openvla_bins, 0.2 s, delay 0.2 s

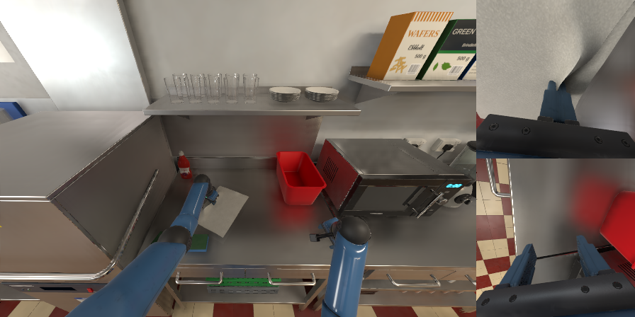R 362 314 641, 16 50 85, -33 -79 52, 66. L -147 259 944, 13 65 75, -88 -27 40, 2. Camera 773, 0 -82 -58

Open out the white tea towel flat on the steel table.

128 128 128 128 128 128 179 129 128 128 128 128 128 4
